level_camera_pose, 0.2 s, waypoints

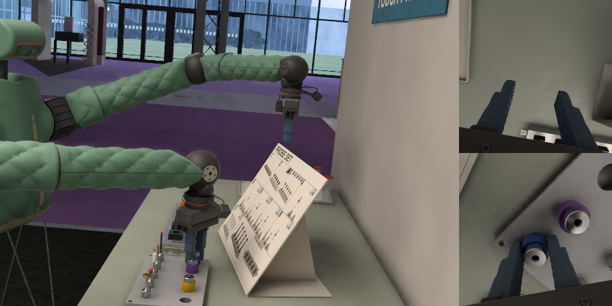R -41 503 1326, 0 100 0, -55 0 -84, 27. L 202 283 1833, 0 100 0, -4 0 -100, 46. Base. Camera 1375, 1 19 98, 100 -8 0
R490626582500600500445500416027 L550571708500600500496500400046 B500500500

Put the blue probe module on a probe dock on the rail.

R490624582500600500445500416000
